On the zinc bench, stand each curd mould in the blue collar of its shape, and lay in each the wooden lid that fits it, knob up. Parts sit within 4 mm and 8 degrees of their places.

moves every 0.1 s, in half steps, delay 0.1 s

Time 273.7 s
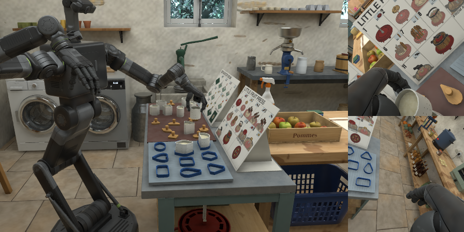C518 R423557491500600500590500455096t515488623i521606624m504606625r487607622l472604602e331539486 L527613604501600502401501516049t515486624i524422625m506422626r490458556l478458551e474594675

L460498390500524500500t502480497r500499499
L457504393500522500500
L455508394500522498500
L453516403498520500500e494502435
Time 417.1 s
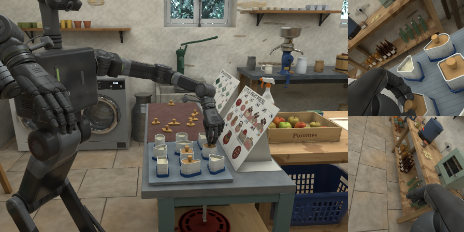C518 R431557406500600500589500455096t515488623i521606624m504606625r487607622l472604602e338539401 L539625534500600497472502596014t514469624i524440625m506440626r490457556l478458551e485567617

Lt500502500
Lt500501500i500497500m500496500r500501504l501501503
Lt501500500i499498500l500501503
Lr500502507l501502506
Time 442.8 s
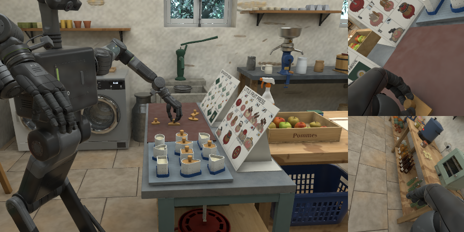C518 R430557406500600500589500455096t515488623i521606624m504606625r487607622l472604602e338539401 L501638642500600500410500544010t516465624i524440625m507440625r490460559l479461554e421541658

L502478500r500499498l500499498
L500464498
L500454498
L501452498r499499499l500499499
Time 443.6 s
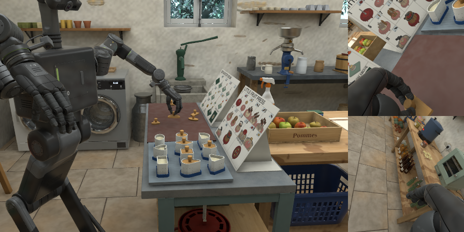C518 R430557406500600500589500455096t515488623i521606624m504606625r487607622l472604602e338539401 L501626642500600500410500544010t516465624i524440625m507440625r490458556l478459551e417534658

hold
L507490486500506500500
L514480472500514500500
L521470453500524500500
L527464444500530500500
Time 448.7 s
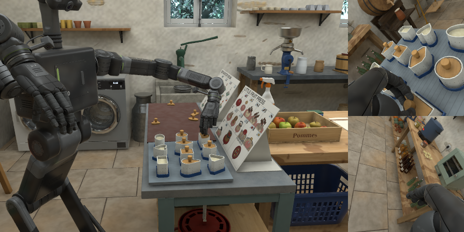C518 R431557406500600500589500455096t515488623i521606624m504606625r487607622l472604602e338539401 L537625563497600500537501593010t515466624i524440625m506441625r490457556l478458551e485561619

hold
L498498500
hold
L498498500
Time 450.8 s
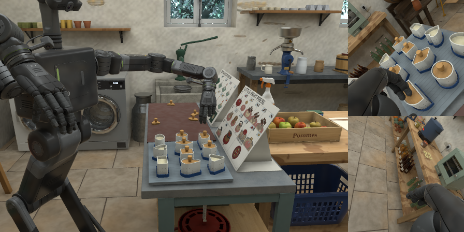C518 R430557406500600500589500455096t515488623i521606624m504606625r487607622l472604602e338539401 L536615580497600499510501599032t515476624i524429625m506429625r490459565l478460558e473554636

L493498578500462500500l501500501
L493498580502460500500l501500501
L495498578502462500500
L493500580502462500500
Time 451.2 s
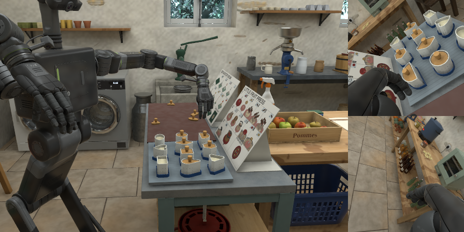C518 R430557406500600500589500455096t515488623i521606624m504606625r487607622l472604602e338539401 L534614599498600499479501598033t515477624i524429625m506429625r490460566l479460559e462550645

L495500578500462500500
L495498578500462498500
L495498578501460498500
L493498578502460500500
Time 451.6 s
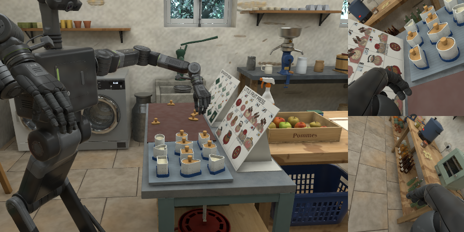C518 R430557406500600500589500455096t515488623i521606624m504606625r487607622l472604602e338539401 L533614613499600499457501590033t515477624i524429625m506429625r490460566l479460560e452546651

L495498578500462500500
L495498578500462500500
L495500578502462500500
L495500578502462500500
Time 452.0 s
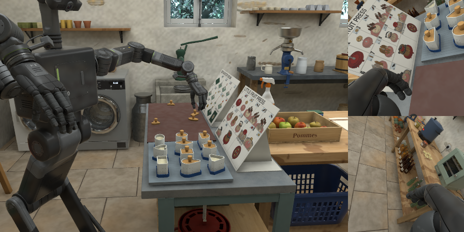C518 R430557406500600500589500455096t515488623i521606624m504606625r487607622l472604602e338539401 L532614629500600499433501575033t515477624i524429625m506429625r490460566l479460560e445542654

L495502578502462500500e469494510
L495504580502460500500
L495508578502460500500
L494518576502462500500
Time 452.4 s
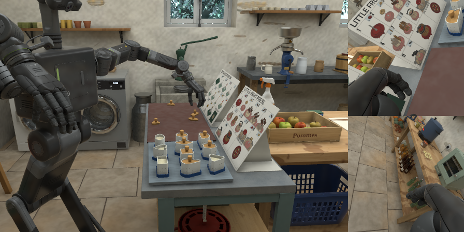C518 R430557406500600500589500455096t515488623i521606624m504606625r487607622l472604602e338539401 L531615646500600500415500553033t515477624i524429625m506429625r490460566l479460560e440541655

L497526571502466500500
L498536558500472500500
L498548542500478500500
L499550521502488500500
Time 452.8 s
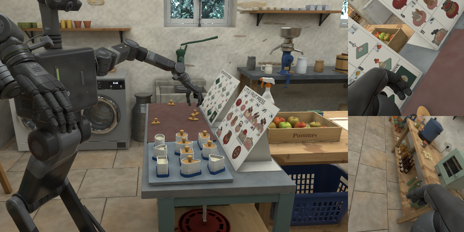C518 R430557406500600500589500455096t515488623i521606624m504606625r487607622l472604602e338539401 L530622660500600500406500533033t515477624i524429625m506429625r490460566l479460560e440542655

L502542508
L502528500
hold
hold
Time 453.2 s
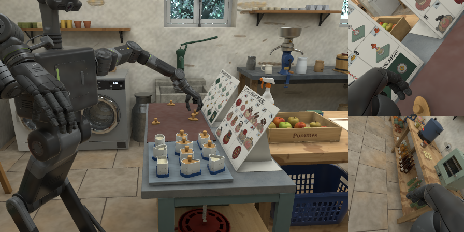C518 R430557406500600500589500455096t515488623i521606624m504606625r487607622l472604602e338539401 L530630662500600500405500530033t515477624i524429625m506429625r490460566l479460560e442544654

hold
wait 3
L501498496
hold
L503498495
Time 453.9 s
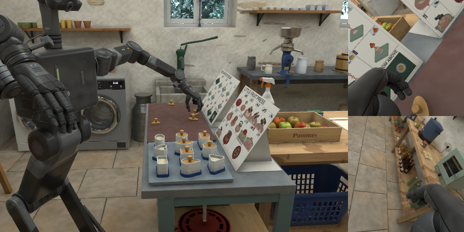C518 R430557406500600500589500455096t515488623i521606624m504606625r487607622l472604602e338539401 L530630661500600501405500530033t515477624i524429625m506429625r490460566l479460560e442544654

hold
hold
L500498498
L500500498
L498504500
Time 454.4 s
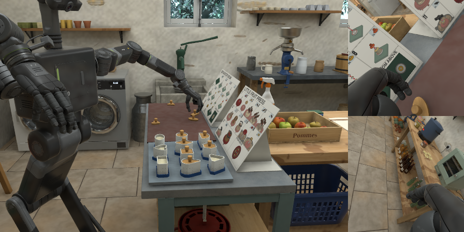C518 R430557406500600500589500455096t515488623i521606624m504606625r487607622l472604602e338539401 L530630661500600501405500530033t515477624i524429625m506429625r490460566l479460560e443544654

L500510502
L500518502
L500524500t500497500i500501500m500502500
L500524500t500492500i500507500m500508500
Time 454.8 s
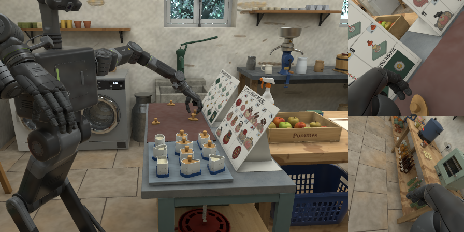C518 R430557406500600500589500455096t515488623i521606624m504606625r487607622l472604602e338539401 L530634662500600500405500530030t515475624i524430625m506430625r490460566l479460560e444545654

L501520498t500488500i500511500m500512500
L501516498t500489500i500511500m500512500
L500512498t500498500i499500500m500501500
Lt500494498i499502499m500502498r500500498l500500499
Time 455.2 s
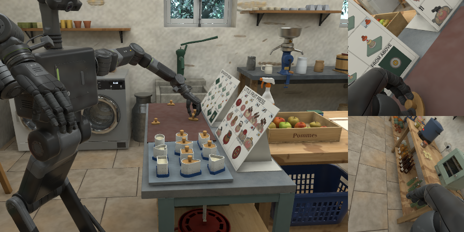C518 R430557406500600500589500455096t515488623i521606624m504606625r487607622l472604602e338539401 L530637662501600501405500530012t515467625i524439625m506440626r490460566l479460560e446547653

Lt501488495i499504498m500504497r500500497l500500497
Lt501487495i499507498m500506497r500500497
Lt501489496m500506498r500500497l501500497
Li499507498r500500497
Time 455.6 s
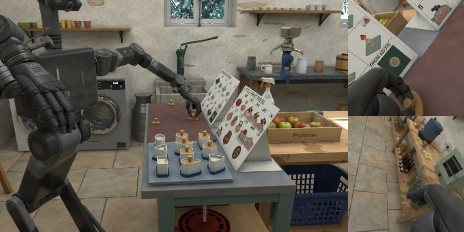C518 R430557406500600500589500455096t515488623i521606624m504606625r487607622l472604602e338539401 L530638662500600501405500530010t515464623i523438625m506440624r490460563l479460556e446547653

Lr500500497l501499498
Lr500500497l500500498
hold
L501490498r500499497l500500498
L501478498
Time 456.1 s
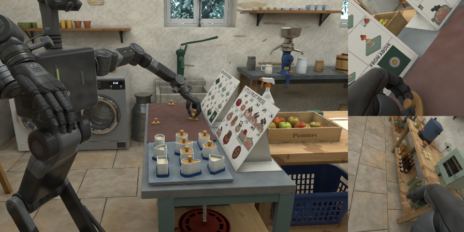C518 R430557406500600500589500455096t515488623i521606624m504606625r487607622l472604602e338539401 L530638662500600501405500530010t515464623i523439625m506440625r490460559l479460554e446547653

L500462498
L500452498r500499499l500499499
L500452498
L500458498
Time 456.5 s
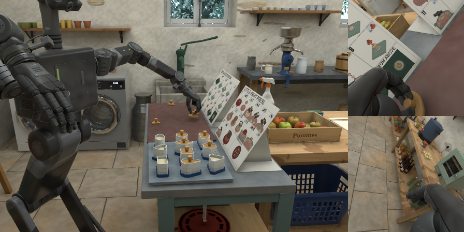C518 R430557406500600500589500455096t515488623i521606624m504606625r487607622l472604602e338539401 L530630662501600501405500530010t515464623i523439625m506440625r490459557l478459552e442544655

L501474498r499499499l500499499
hold
hold
hold
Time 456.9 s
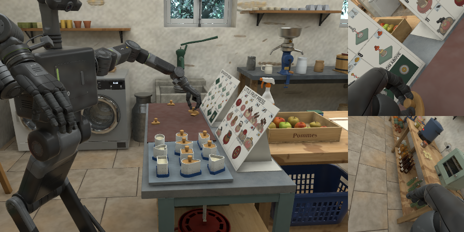C518 R430557406500600500589500455096t515488623i521606624m504606625r487607622l472604602e338539401 L530626662500600501405500530010t515464623i523439625m506440625r490458556l478458551e441543655

L493490481500504500500
L484478461500510500500
L474468437500516500500
L467462420500520500500
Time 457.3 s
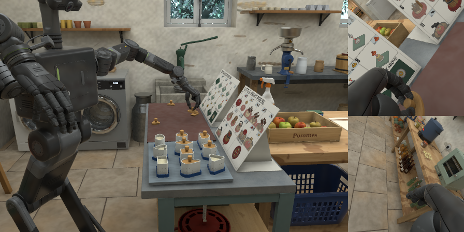C518 R430557406500600500589500455096t515488623i521606624m504606625r487607622l472604602e338539401 L527623655501600501407500536010t515464623i523439625m506440625r490458556l478458551e437540656

L461462405498524500500
L458462399498528500500
L457466395498530500500
L457470395498530500500
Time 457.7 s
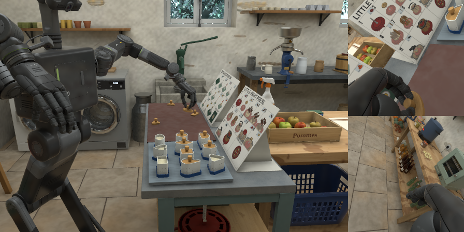C518 R430557406500600500589500455096t515488623i521606624m504606625r487607622l472604602e338539401 L518615636501600500415501552010t515464623i523439625m506440625r490458556l478458551e430534656

L456476391498530500500
L457480393498528500500
L454488392498530500500t500490497r500499500
L454492392498530500500
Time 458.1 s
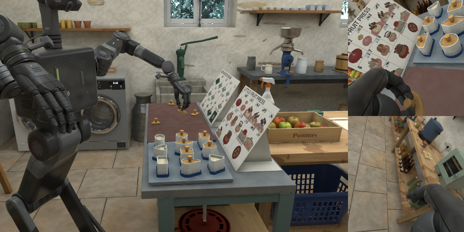C518 R430557406500600500589500455096t515488623i521606624m504606625r487607622l472604602e338539401 L509611614501600499428501569010t515464623i523439625m506440625r490458556l478458551e427530656

L456496390496530501500
L456498390496530501500
L456498390498530500500
L457498393498528500500
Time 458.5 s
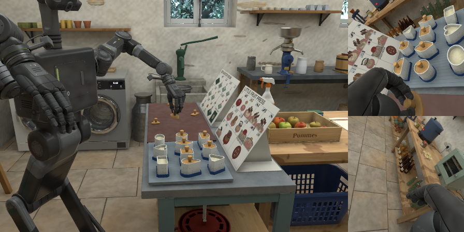C518 R430557406500600500589500455096t515488623i521606624m504606625r487607622l472604602e338539401 L499611592501600498444502583010t515465624i523439625m506441625r490457556l478458551e431530655

L456500391498530500500
L457504393498530500500
L457508395498528500500
L461512405498526500500
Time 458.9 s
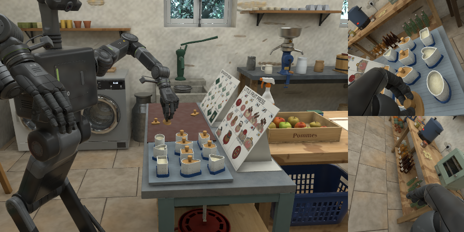C518 R430557406500600500589500455096t515488623i521606624m504606625r487607622l472604602e338539401 L490612570500600497462503592010t515465624i523439625m506441625r490457556l478458551e442535654

L468522421498522500500
L477530440500516500500
L487534466500508500500
L494532485
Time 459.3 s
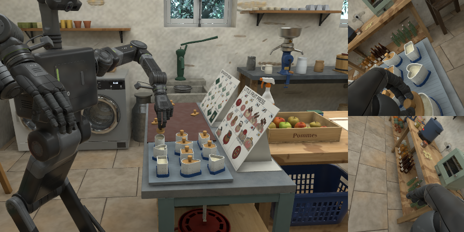C518 R430557406500600500589500455096t515488623i521606624m504606625r487607622l472604602e338539401 L485617558500600497473503596010t515465624i523439625m506441625r490457556l478458551e452544650

L500520498
hold
hold
hold
hold
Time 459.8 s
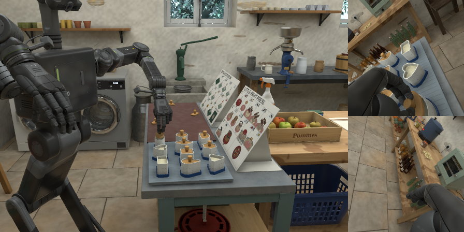C518 R430557406500600500589500455096t515488623i521606624m504606625r487607622l472604602e338539401 L484620557500600496473503596010t515465624i523439625m506441625r490457556l478458551e453545650

hold
hold
L502500501
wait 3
L500498502
L499498504
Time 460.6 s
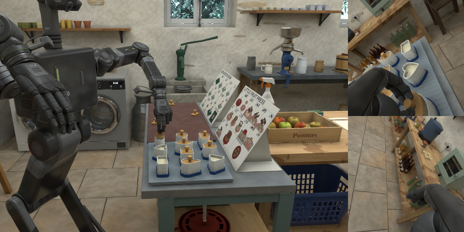C518 R430557406500600500589500455096t515488623i521606624m504606625r487607622l472604602e338539401 L485620558500600496473503596010t515465624i523439625m506441625r490457556l478458551e453544650

L497502505
L499506502500498500500
L500510500
L500512500
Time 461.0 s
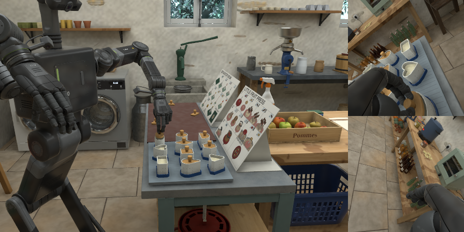C518 R430557406500600500589500455096t515488623i521606624m504606625r487607622l472604602e338539401 L484621558500600496472503596010t515465624i523439625m506441625r490457556l478458551e453544650

L502514500
L502516500
L502514500
L500510500
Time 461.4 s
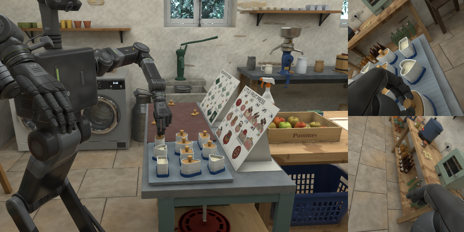C518 R430557406500600500589500455096t515488623i521606624m504606625r487607622l472604602e338539401 L484624558500600496472503596010t515465624i523439625m506441625r490457556l478458551e454545650

hold
hold
L502500500
hold
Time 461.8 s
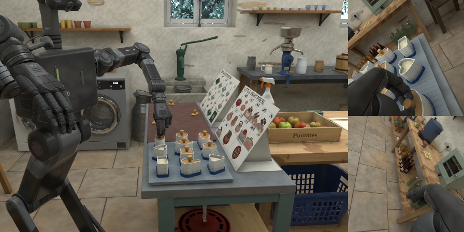C518 R430557406500600500589500455096t515488623i521606624m504606625r487607622l472604602e338539401 L484625558500600496472503596010t515465624i523439625m506441625r490457556l478458551e454546650

hold
Lt500495499i500503499m500502499
Lt500499500i500500501m500500501
Lt500501500i500499500m500499500
Lt500501500i500498500m500498500
Lt500502499i500498499
Lt500501500
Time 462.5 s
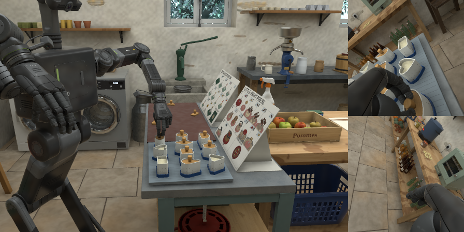C518 R430557406500600500589500455096t515488623i521606624m504606625r487607622l472604602e338539401 L484625559500600496472503596015t515467623i524437625m506438625r490457556l478458551e454546650

Lt500501500m500499500
Lt500502500i500501500m500498500r500501502l500501502
L500488500t500505500i500498500m500496500r500501504
L500468500i500497501l501502505
L508454516500494500500t500503501r500501506l501501503
L520454545500484500500m500498501
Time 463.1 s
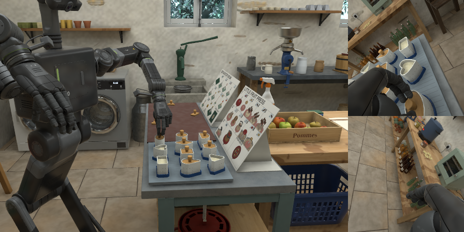C518 R430557406500600500589500455096t515488623i521606624m504606625r487607622l472604602e338539401 L485620560500600496471503596023t515472624i524434625m506434625r490459561l478460555e452543651

L531464575502472500500t500505500i500496500m500495500r500501505l501501503
L538476594502466500500i500496500r500500502
L541488605500462500500r500500502l500501503e435448510
L543496605500460502500
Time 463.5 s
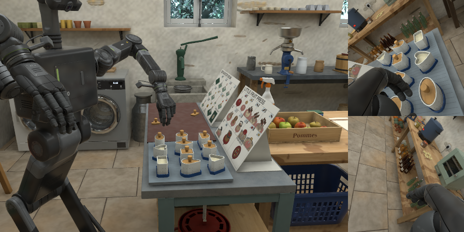C518 R430557406500600500589500455096t515488623i521606624m504606625r487607622l472604602e338539401 L490615575501600497453503588031t514476624i524430625m506430625r490459565l479461558e439530654

L545498604500460500500
L543500605502462501500
L543500605502462500500
L543498605502462500500
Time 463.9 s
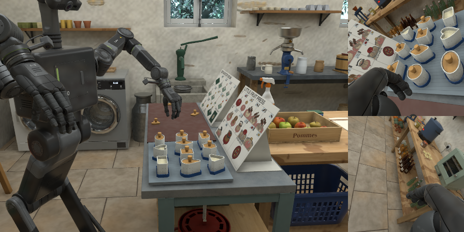C518 R430557406500600500589500455096t515488623i521606624m504606625r487607622l472604602e337539401 L499615596501600498431502572033t514477624i524430626m506429625r490459566l478461559e430525655

L543498607502460500500
L543500605502460501500
L543500605502460501500
L545500604502462501500
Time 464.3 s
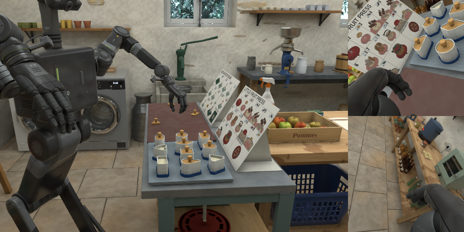C518 R430557406500600500589500455096t515488623i521606624m504606625r487607622l472604602e337539401 L508615621501600499412502547033t514477624i524430626m506429625r490459566l478461559e427524655

L544498602502462500500
L543498605502460500500
L541498605502460500500
L543500605502460501500
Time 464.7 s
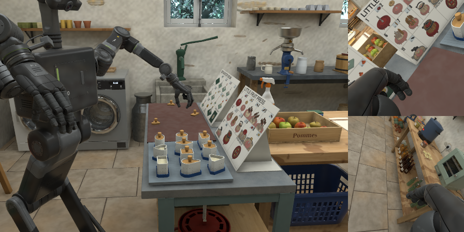C518 R430557406500600500589500455096t515488623i521606624m504606625r487607622l472604602e337539401 L516614640501600499403501524033t514477624i524430626m506429625r490459566l478461559e428525655

L542500603500462502500
L544500602500462502500
L545500604502460500500
L542506603502460500500
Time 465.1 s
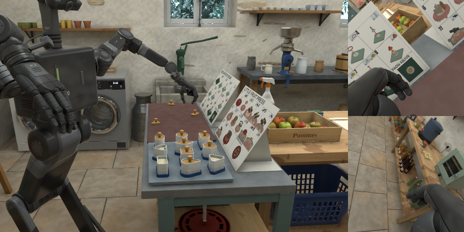C518 R430557406500600500589500455096t515488623i521606624m504606625r487607622l472604602e337539401 L525615661500600499400500497033t514477624i524430626m506429625r490459566l478461559e434529655

L541516599502462500500
L537530590502466501500
L530542571502474501500
L522550546502482500500
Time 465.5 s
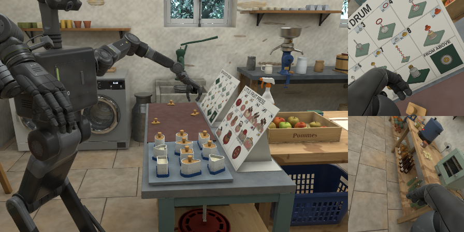C518 R430557406500600500589500455096t515488623i521606624m504606625r487607622l472604602e337539401 L532619681499600499404499472033t514477624i524430626m506429625r490459566l478461559e444537653

L512550524502490500500
L504544507
L502528500
hold
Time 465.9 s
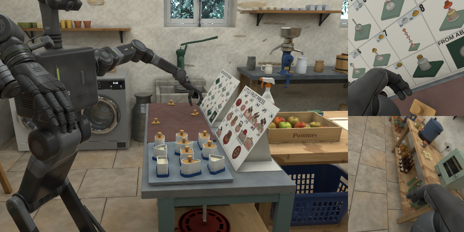C518 R430557406500600500589500455096t515488623i521606624m504606625r487607622l472604602e337539401 L534629686499600500406499466033t514477624i524430626m506429625r490459566l478461559e450543652

L500502498502500500500
hold
hold
hold
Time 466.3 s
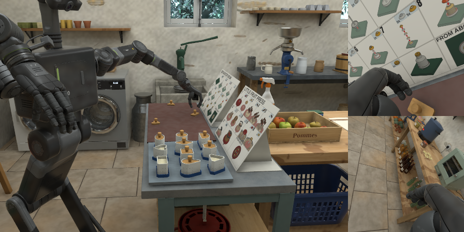C518 R430557406500600500589500455096t515488623i521606624m504606625r487607622l472604602e337539401 L534630686500600500406500466033t514477624i524430626m506429625r490459566l478461559e450543652

hold
L501496496
L500496494
hold
hold
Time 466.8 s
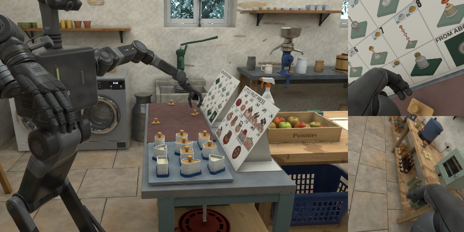C518 R430557406500600500589500455096t515488623i521606624m504606625r487607622l472604602e337539401 L534630686500600500406500466033t514477624i524430626m506429625r490459566l478461559e450543652

hold
L498502500
L499510502
L500518502
L500524502t501498501i500503500m500502501
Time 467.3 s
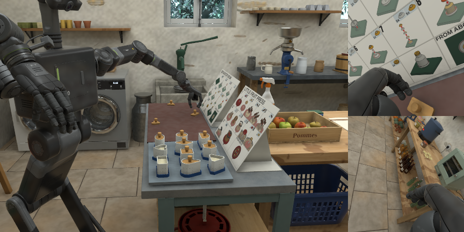C518 R430557406500600500589500455096t515488623i521606624m504606625r487607622l472604602e338539401 L534631686500600500406500466033t514477624i524430626m506429625r490459566l478461559e450544651

L500524500t501493501i500509500m500508501
L501520498t500489500i500513500m500512500
L501516498t500490500i500506500m500509500
L500510498t500494499i499503499m500503499r500500499
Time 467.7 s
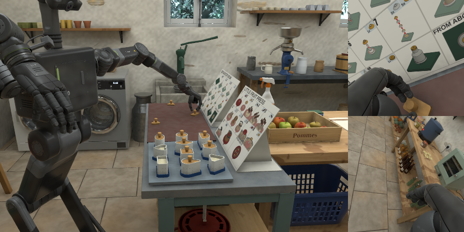C518 R430557406500600500589500455096t515488623i521606624m504606625r487607622l472604602e337539401 L534637687500600500406500466013t515468625i524440626m506440626r490459566l478461559e453547650

L500504498t501491497i499504498m500504498r500500497l501499498
Lt501486495i499508497m500506496
Lm500506497r500500497l501499497
Lt501488496r500500497
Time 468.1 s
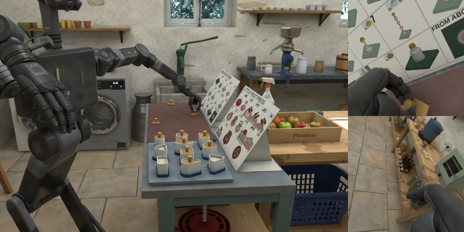C518 R430557406500600500589500455096t515488623i521606624m504606625r487607622l472604602e337539401 L534638687500600500406500466010t515465624i524441625m506441624r490459563l479460556e453547650

Ll500500498
Lr500500497l500500498
Ll500500498
L501496498
L501488498r500499497l500499498
L501478498
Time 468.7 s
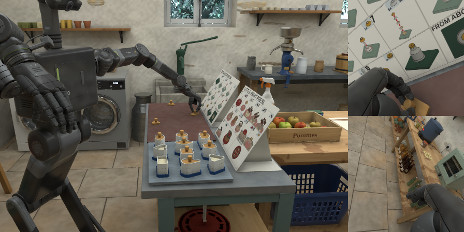C518 R430557406500600500589500455096t515488623i521606624m504606625r487607622l472604602e337539401 L534637687500600500406500466010t515465624i524441625m506441624r490459559l479460553e453547650

L500462498
L500452498r500499498l500499499
L500450498
L501458498
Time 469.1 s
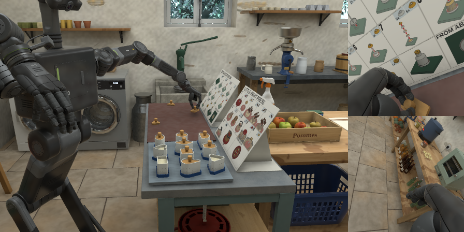C518 R430557406500600500589500455096t515488623i521606624m504606625r487607622l472604602e337539401 L534629687500600500406500466010t515465624i524441625m506441624r490458556l478458551e449543652

L501474498
hold
hold
hold
L497490478500508500500
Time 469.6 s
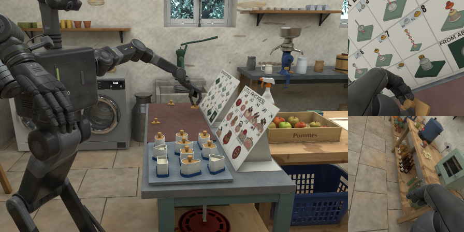C518 R430557406500600500589500455096t515488623i521606624m504606625r487607622l472604602e337539401 L534626687500600500406500466010t515465624i524441625m506441624r490458556l478458551e448541652

L491482457500516500500
L483474434500524500500
L479472419500528500500
L478468404500534500500
